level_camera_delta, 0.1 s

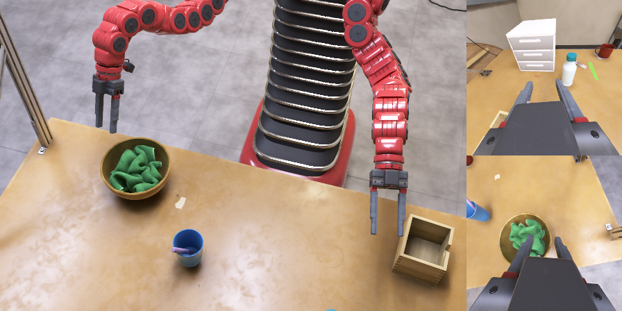R -351 1215 992, -13 85 -51, -81 21 55, 44. L 347 1167 641, -8 42 -90, -100 0 9, 48. Camera 1409, 0 81 59, 100 0 0

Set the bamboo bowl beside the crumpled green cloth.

R500530501 L500531500500500500500
